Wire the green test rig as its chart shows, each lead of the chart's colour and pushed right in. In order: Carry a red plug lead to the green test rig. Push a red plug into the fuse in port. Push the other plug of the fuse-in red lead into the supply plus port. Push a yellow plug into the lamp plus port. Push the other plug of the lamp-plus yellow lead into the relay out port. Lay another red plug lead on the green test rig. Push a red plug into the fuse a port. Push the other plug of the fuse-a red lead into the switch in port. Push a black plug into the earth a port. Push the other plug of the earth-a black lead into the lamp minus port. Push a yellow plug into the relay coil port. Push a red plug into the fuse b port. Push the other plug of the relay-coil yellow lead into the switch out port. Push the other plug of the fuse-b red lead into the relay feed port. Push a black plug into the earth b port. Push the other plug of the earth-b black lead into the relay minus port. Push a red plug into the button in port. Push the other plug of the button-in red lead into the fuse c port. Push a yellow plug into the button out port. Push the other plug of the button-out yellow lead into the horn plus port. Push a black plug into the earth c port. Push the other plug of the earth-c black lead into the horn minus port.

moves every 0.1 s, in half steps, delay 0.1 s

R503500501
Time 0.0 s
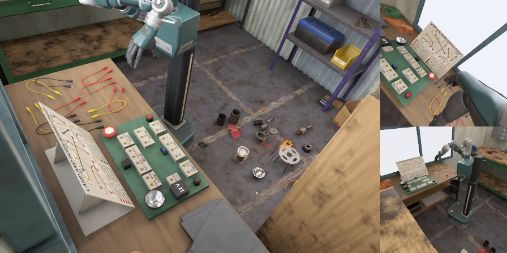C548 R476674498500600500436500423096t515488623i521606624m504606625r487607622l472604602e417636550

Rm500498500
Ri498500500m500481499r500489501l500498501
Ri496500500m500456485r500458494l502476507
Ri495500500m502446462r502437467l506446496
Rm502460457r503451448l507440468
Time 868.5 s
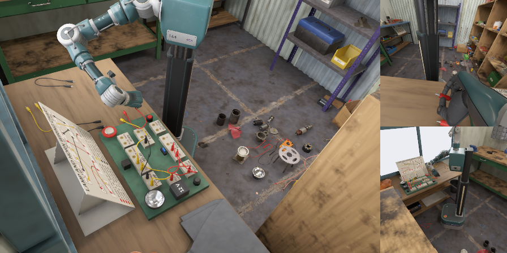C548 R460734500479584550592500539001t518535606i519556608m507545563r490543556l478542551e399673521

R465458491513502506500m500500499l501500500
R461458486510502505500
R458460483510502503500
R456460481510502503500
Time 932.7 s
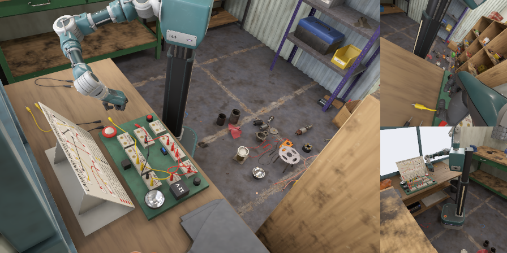C548 R446727475496600508589500545009t518530607i518564608m506543574r490540566l479539560e394669528

R475568506511490507500
R493564504506494504500
R501548504
R504532505
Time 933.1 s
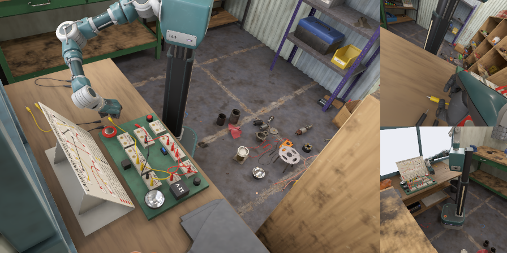C548 R441741476491599515586500551009t518530607i518564608m506543574r490540566l479539560e397675526

R503514503
hold
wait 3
R503500501
R501504502
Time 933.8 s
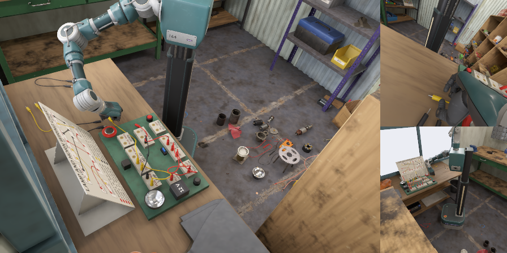C548 R441743476491599514586500551009t518530607i518564608m506543574r490540566l479539560e398675526

R499508503
R499512503500502500500
R501512502
R500512500
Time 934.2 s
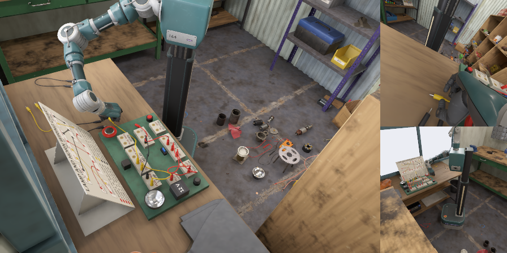C548 R441745477491599514586500550009t518530607i518564608m506543574r490540566l479539560e398676526

R502510499497500499500
R503510501
R501510502
R501512502
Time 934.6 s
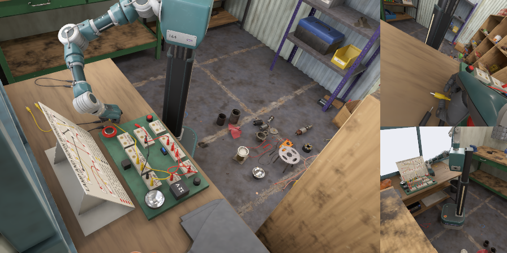C548 R441748476492599513587500550009t518530607i518564608m506543574r490540566l479539560e398677526

R503510503
R503510503
R503508501
hold
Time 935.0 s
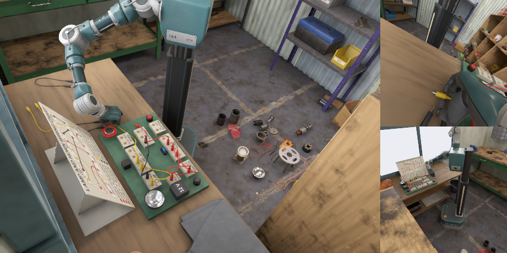C548 R441750477492599514587500550009t518530607i518564608m506543574r490540566l479539560e399678526

hold
hold
R501502504
R499502504
R499502504
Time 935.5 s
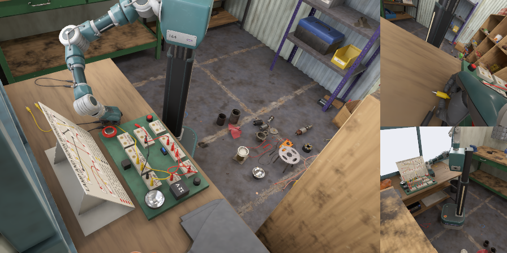C548 R441751477492599513587500550009t518530607i518564608m506543574r490540566l479539560e399678526

hold
hold
hold
Rt499505500i500495500
hold
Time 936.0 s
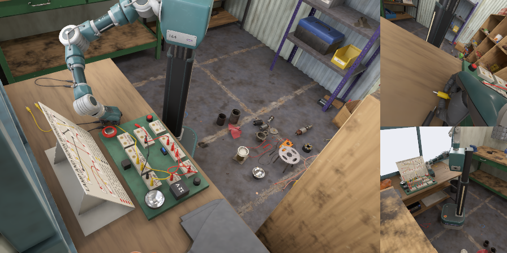C548 R440751477492599513587500550007t518531607i518563608m506543574r490540566l479539560e399678526

Rt500504500i501495500
Ri501495500
Rt500501500i500495500
Rt500499499i500498499l500500499
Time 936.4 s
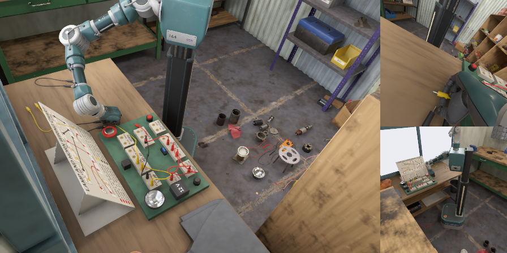C548 R440751477492599513587500550002t518534607i519559609m506543574r490540566l479539560e399678526

Rt501503497i501496497m500500498r500501498l500501498
Rt501507495i501493495m500500497r500500497l501500497
Rt501508496i501493496m500500497r500500497l501500497
Rt501509496i502492496m500500497r500500497l501500497
